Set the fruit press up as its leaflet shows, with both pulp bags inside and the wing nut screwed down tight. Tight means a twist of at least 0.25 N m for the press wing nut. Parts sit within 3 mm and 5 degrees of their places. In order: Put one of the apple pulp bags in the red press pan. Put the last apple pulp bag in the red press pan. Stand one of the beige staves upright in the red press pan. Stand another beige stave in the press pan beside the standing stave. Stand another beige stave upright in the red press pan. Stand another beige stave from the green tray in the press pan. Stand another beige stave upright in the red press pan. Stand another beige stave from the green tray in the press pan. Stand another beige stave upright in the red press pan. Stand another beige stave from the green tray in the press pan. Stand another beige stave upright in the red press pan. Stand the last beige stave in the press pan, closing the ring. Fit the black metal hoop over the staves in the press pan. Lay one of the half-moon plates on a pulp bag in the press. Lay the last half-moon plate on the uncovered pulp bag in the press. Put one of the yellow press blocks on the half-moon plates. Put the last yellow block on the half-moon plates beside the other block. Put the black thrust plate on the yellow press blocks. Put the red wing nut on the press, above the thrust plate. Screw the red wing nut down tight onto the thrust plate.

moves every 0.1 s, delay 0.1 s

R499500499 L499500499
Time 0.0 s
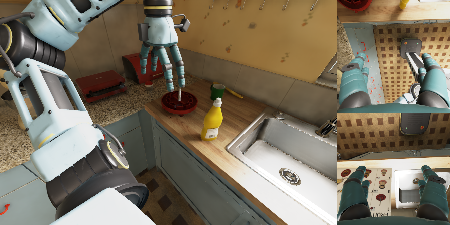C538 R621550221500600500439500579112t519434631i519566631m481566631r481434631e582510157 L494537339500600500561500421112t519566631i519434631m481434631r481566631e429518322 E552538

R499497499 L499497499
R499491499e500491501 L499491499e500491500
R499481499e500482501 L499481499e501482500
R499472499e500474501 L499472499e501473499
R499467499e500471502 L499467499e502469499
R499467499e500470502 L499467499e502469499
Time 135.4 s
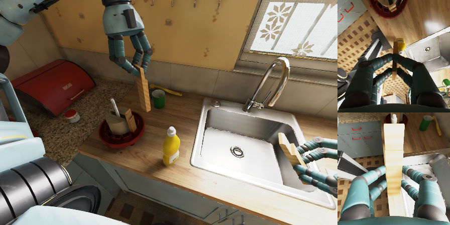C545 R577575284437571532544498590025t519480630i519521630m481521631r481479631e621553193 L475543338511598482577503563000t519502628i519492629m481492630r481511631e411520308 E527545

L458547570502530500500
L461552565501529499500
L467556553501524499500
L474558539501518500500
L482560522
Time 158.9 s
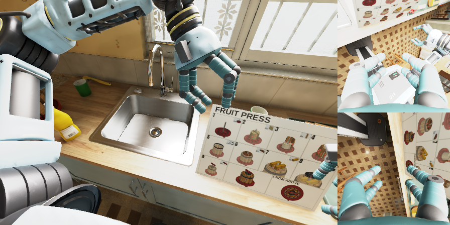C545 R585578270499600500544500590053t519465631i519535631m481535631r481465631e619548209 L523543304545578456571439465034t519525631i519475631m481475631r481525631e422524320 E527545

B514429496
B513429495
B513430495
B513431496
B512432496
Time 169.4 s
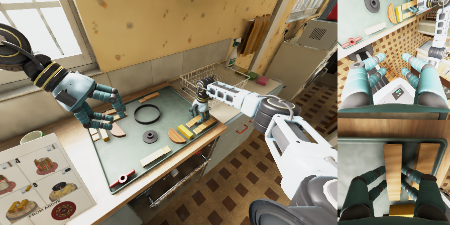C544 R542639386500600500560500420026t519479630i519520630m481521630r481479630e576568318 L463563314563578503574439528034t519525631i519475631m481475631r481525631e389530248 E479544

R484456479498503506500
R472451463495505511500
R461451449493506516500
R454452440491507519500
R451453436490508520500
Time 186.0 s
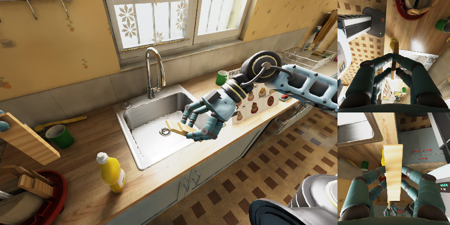C544 R515574311434571475535500406025t518479630i519521631m481521631r481480631e617551286 L428540285518598510437504578000t519502630i519493631m481490631r481510631e387515216 E479544

B499508500
B499504500
hold
hold
hold
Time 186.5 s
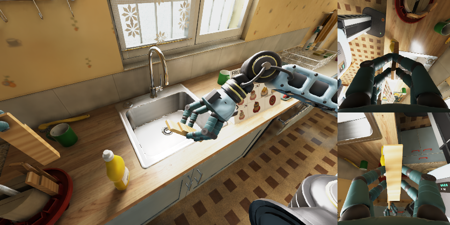C544 R515574311434571475535500406025t518479630i519521631m481521631r481480631e615551285 L428540285518598510437504578000t519502630i519493631m481490631r481510631e386515216 E479544

hold
hold
E503500
E522501
E552503
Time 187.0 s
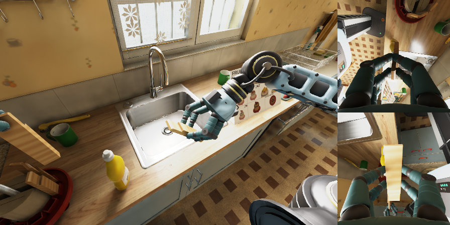C544 R516574311434571475535500406025t518479630i519521631m481521631r481480631e616551284 L428540285518598510438504578000t519502630i519493631m481490631r481510631e386515216 E479544

E587505
E615507
E630508
E630508
E613507
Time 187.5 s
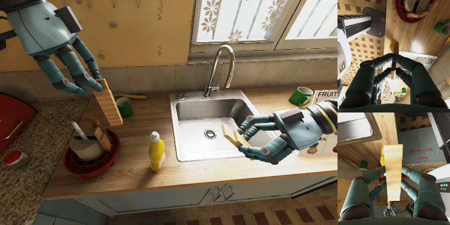C545 R553573293430571511485500401025t518479630i519521631m481521631r481480631e627550222 L464539313521598500484504599000t519502630i519493631m481490631r481510631e393514274 E509546

E583505
hold
hold
hold
hold
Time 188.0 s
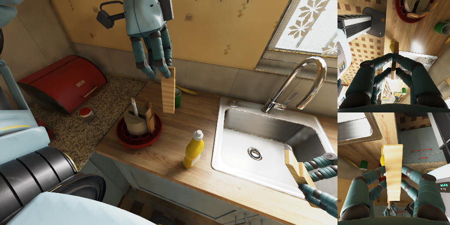C547 R571573271438571534451500413025t518479630i519521631m481521631r481480631e616550178 L495539321520598493519504598000t519502630i519493631m481490631r481510631e415514309 E529547

hold
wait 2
L495501505
L489503514
L479507530500499500500
L469510546499498500500
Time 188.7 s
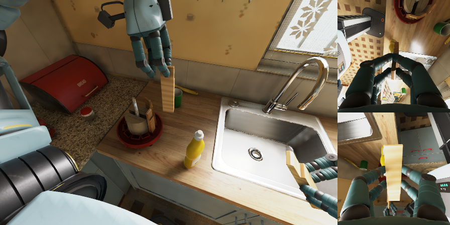C547 R571573271438571535451500413025t518479630i519521631m481521631r481480631e616550178 L494539324520598493519504598000t519502630i519493631m481490631r481510631e415515309 E529547

L460514559499497500500
L454516567499497500500e489520505
Rt501522492i499463478r499536481 L452517571500497500500e493516505
L451518572500497501500e499512506
L451518573500497501500e505509509
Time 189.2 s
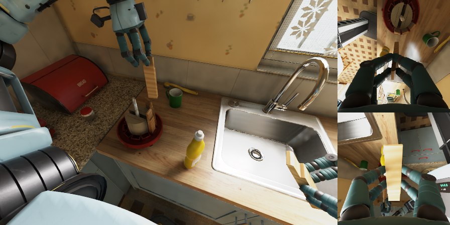C547 R571573271438571535451500413025t519479631i519521631m481521631r481479631e616550177 L478545348521597491516506599000t519502630i519493631m481490631r481510631e411523311 E529547

L452520570500497501500e510506511
L460533559501497501500
L469548543501497501500
L481558524
L490561509501498501500
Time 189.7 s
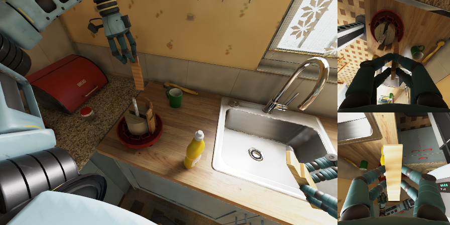C547 R571573271438571535451500413025t519479631i519520631m481521631r481479631e616550177 L462557372521597490512507599000t519502630i519493631m481490631r481510631e412527315 E529547

L495561500
L498560495
L499558494
L500556494
L499547495
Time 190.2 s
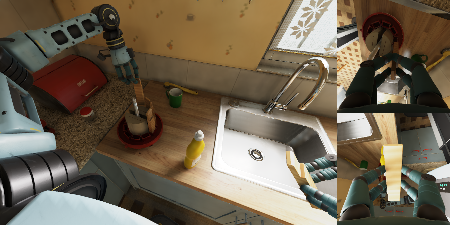C547 R571573271438571535451500413025t519479631i519520631m481521631r481479631e616550178 L461582372520598491511507599000t519502630i519493631m481490631r481510631e407536315 E529547

L499536495e494518499
L499522496e496512499
hold
hold
hold
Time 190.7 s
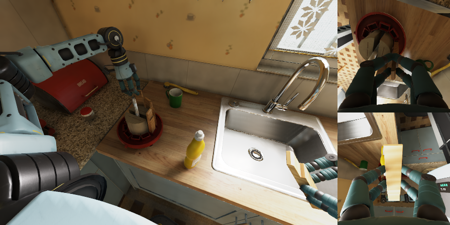C547 R571573271438571535451500413025t519479631i519520631m481521631r481479631e616550177 L461594371520598491511507599000t519502630i519493631m481490631r481510631e405542314 E529547

hold
hold
hold
L500498499
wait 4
L500499498501501500500
L500500497502502500500
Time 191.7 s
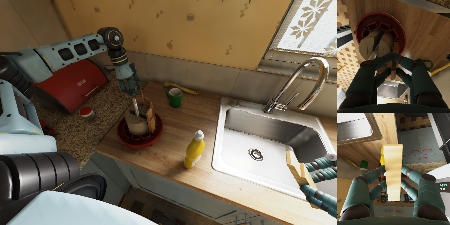C547 R571573271438571535451500413025t519479631i519520631m481521631r481479631e616550178 L461593371520598491511507599000t519502630i519493631m481490631r481510631e405542314 E529547

L500502497
L500505497
L500506498
L500507499
L500507499
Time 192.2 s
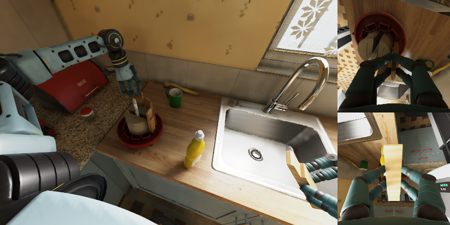C547 R571573271438571535451500413025t519479631i519520631m481521631r481479631e616550178 L461595371520598493513505599000t519502630i519493631m481490631r481510631e404543313 E529547

L500507499
L500507499
L499507499
L499507499
L499507498
